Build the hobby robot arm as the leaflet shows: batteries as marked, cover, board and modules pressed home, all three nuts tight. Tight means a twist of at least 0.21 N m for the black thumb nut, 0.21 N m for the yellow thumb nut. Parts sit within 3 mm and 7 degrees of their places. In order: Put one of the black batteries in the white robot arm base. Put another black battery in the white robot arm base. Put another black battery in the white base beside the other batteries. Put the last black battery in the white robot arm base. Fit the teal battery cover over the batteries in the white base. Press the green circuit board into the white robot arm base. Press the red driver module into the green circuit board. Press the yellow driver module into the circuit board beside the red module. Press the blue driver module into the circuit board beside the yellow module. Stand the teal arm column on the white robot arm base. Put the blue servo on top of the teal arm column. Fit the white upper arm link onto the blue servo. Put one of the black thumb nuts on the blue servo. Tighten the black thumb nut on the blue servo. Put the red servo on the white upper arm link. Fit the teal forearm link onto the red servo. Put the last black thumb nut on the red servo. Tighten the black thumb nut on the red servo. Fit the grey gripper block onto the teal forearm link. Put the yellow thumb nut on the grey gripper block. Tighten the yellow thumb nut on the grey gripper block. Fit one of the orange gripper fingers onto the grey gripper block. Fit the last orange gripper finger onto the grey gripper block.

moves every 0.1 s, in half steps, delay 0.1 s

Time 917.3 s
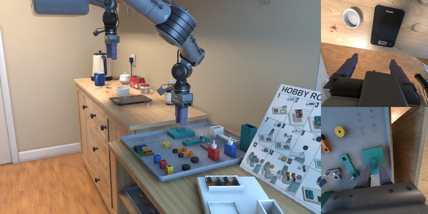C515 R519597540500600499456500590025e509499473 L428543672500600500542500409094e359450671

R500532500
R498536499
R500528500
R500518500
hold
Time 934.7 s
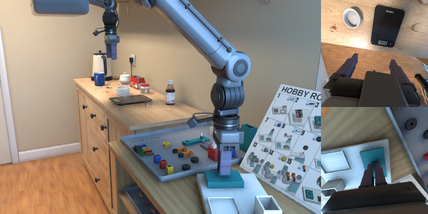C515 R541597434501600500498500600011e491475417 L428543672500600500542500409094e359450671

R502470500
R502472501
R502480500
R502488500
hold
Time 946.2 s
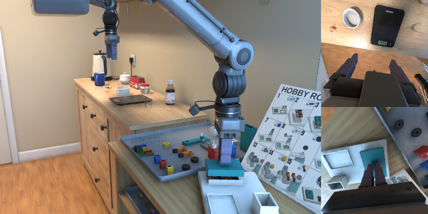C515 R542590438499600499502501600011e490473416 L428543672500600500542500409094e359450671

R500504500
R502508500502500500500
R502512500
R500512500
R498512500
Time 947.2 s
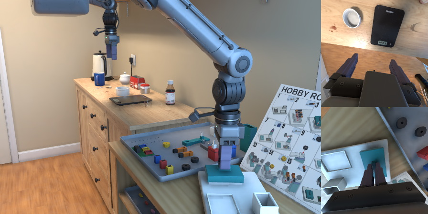C515 R542595438500600500502500600011e491476417 L428543672500600500542500409094e359450671

R500510500
R500512500
R500512500
R498516500
R498518500
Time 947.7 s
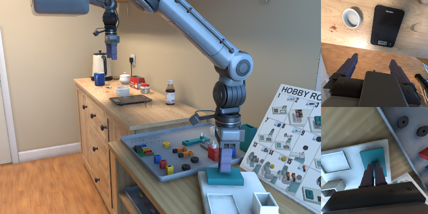C515 R543597438499600500502500600011e491478418 L428543672500600500542500409094e359450671

hold
hold
R500510500
R500504500
R500502500
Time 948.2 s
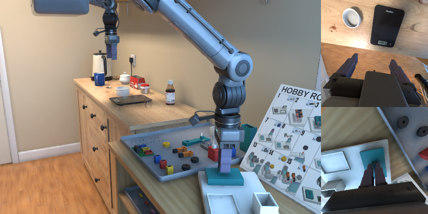C515 R543597438499600500502500600011e491478418 L428543672500600500542500409094e359450671

hold
hold
R500502500500500500510
R500502500500500500507
hold
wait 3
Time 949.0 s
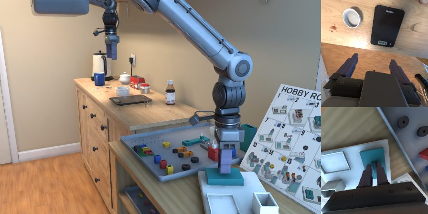C515 R542597438499600500502500600018e491478418 L428543672500600500542500409094e359450671

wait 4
R502498500
hold
hold
hold
R499480502
R495460505
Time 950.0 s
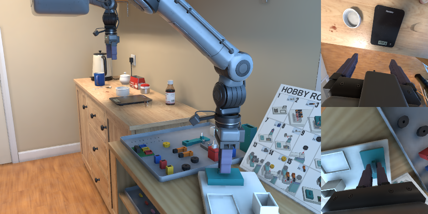C515 R543597438499600500502500600018e491478418 L428543672500600500542500409094e359450671

R479462517500496500500
R457476537500492500528
R436494559500488500500
R420508571500486500500
R413514576500484500500e498500499
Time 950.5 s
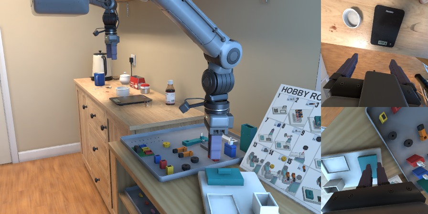C515 R534590446500600500497500600019e488472413 L428543672500600500542500409094e359450671

R413514576500484500500
R413514576502484500500
R410514577500484502500
R412514577500484502500
R416514578500484500500
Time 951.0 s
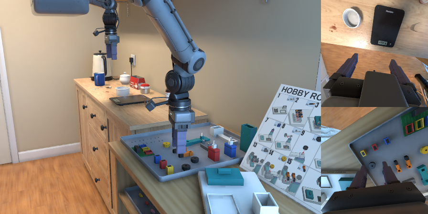C515 R510593467499600500482500598046e488476414 L428543672500600500542500409094e359450672

R413514574500484500500
R413514576502484500500
R418514571500486500500
R427512565500488500500e505550540
R446508550500490500500
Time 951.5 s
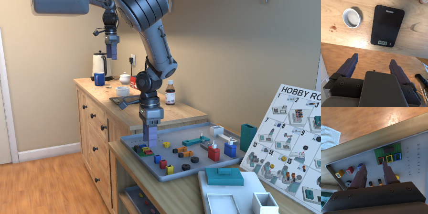C515 R486597488500600500467500594046e488489422 L428543672500600500542500409094e359450672

R464504531500494500500
R481502515500496500500
hold
hold
hold
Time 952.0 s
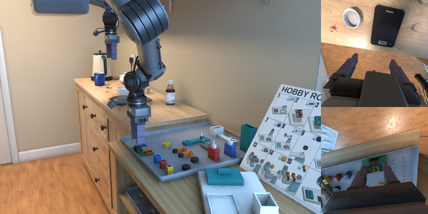C515 R478599496500600500462500592046e489496427 L428543672500600500542500409094e359450672

hold
R500516500
R500532500500502500500
R498536500
R500530500
R500516500
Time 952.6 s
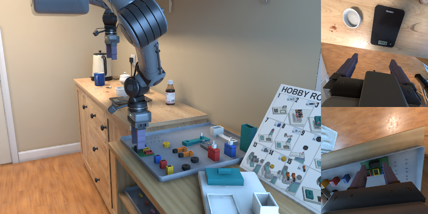C515 R478604496500600500463500593046e488498428 L428543672500600500542500409094e359450672

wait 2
R500500500500500500460
R500500500500500500460
R500500500500500500460
hold
R500500500500500500460
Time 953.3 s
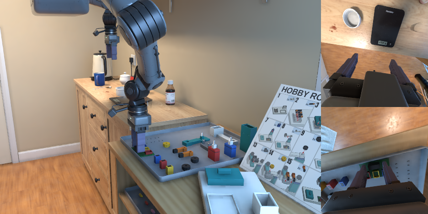C515 R478606496500600500463500593041e487499429 L428543672500600500542500409094e359450672

hold
hold
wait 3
R500480498
R503460495500496500500
R516454480500482500500
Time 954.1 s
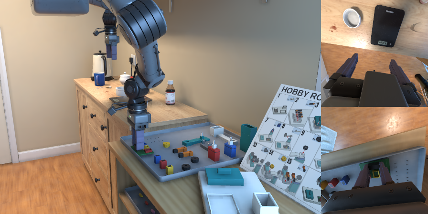C515 R478603496500600500462500593031e487498428 L428543672500600500542500409094e359450672

R529458460500466500500
R542470436500448500500
R554482423500432500500
R558490416500428500500
R558494414500428500500
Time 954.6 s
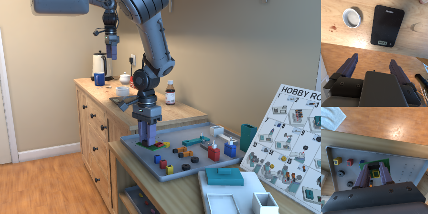C515 R488595481500600500425500566031e488484419 L428543672500600500542500409094e359450672

R558494414500426500500
R560494416500426500500
R560494416500426498500
R558492414500426498500
R558492414498426499500
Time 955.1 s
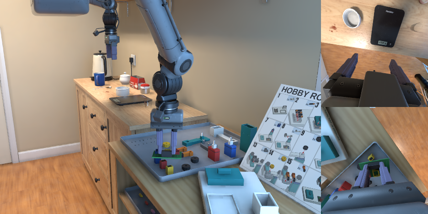C515 R504593457500600500400500502031e485469410 L428543672500600500542500409094e359450671

R560494416498426500500
R558496416500426500500
R558496414500424500500
R558498414500426498500
R560500418500426498500
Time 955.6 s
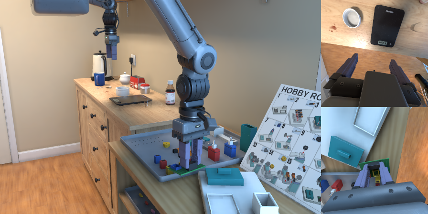C515 R520592433500600500423500436031e483462408 L428543672500600500542500409094e359450672

R558500418500428500500
R555500421498430500500
R550508426498434499500
R546514433500442498500
R535514450500456500500
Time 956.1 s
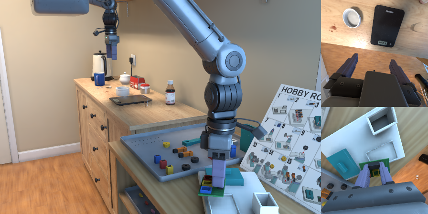C515 R535593411500600500478500402031e485466410 L428543672500600500542500409094e359450672

R523510466498470500500e521514518
R510506483498484500500e511506510
R505500495500494498500e504500501
hold
hold
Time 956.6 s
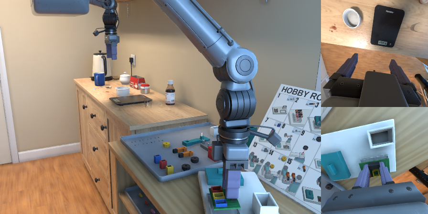C515 R539595405500600500498500400031e489470413 L428543672500600500542500409094e359450672

R500500500500500502500
R500504498500500508500
R502510500502500516500
R502510501502500516500
R500510502500500508500
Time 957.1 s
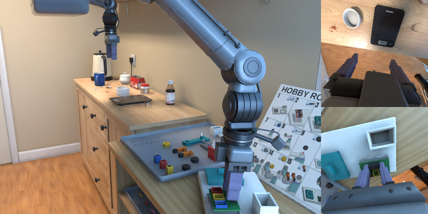C515 R540596405493600501498501400031e492473416 L428543672500600500542500409094e359450672

R498510499
R500512500
R502510500
R500510500
R498512500
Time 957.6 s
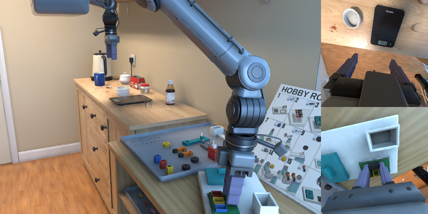C515 R540599405491600501497500400031e494477420 L428543672500600500542500409094e359450671

R500512500
R500510500
R500512500
R500516500
R500518500
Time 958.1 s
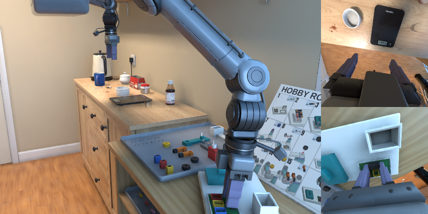C515 R539601405490600501497500400031e495479422 L428543672500600500542500409094e359450671

hold
R500500502
hold
hold
hold
hold
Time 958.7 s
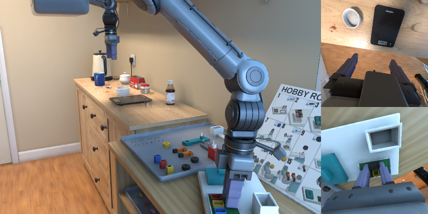C515 R539601405491600500497500400031e494478421 L428543672500600500542500409094e359450671

hold
R500500500500500502510
R500502500500500502508
hold
hold
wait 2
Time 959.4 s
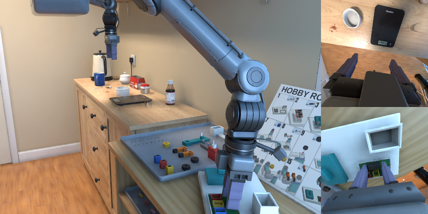C515 R540601405491600501497500400039e495479422 L428543672500600500542500409094e359450671

R500498500
hold
hold
hold
R498480500
R497462505500502500500
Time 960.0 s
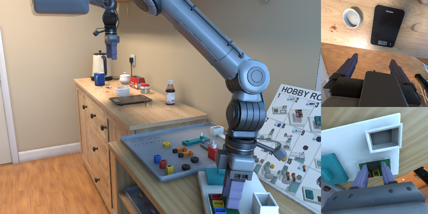C515 R540601405490600501497500400039e495479422 L428543672500600500542500409094e359450671

R486460520500512500500
R470472544498522500495
R453490569497534497500
R444504585497544495500
R438510593497548495500
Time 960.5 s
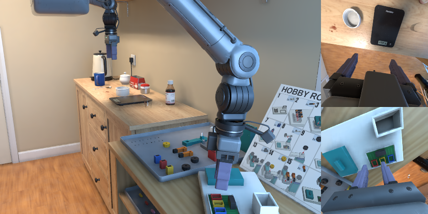C515 R533593414492600500481499402039e489468413 L428543672500600500542500409094e359450671

R439510597499550494500
R437512595499550496500
R439512595499550496500
R439512595501550494500
R437512595501550494500
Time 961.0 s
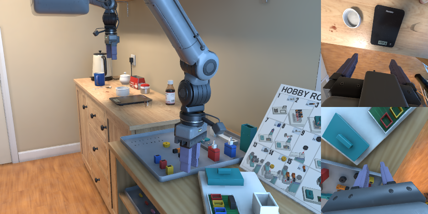C515 R517596440497600500439498421034e485467410 L428543672500600500542500409094e359450671

R441512588500546498500
R449512580500540500500
R459510559500532500500e512524516
R471506540500522500500
R490502519
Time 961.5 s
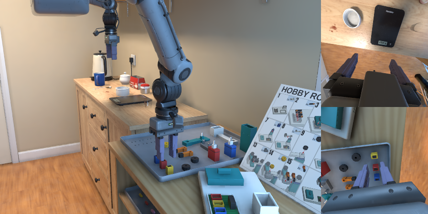C515 R501599463500600500412500452034e487474413 L428543672500600500542500409094e359450672

hold
R500500498
hold
R500502500
R500516500500502500500
R498530500500504500500
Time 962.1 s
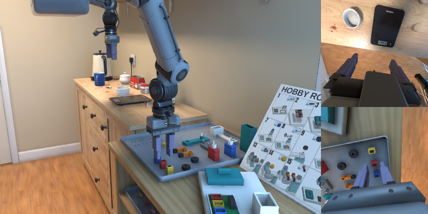C515 R500599465500600500411500455034e488475414 L428543672500600500542500409094e359450671

R498534500
R500528500
R500516498
R498506500
hold
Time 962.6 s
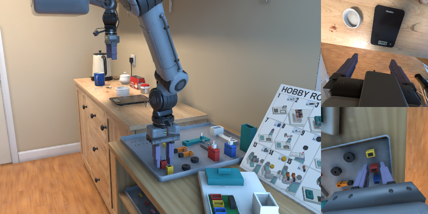C515 R500607465500600500410500457034e488480416 L428543672500600500542500409094e359450671

R500500500500500500466
hold
hold
hold
hold
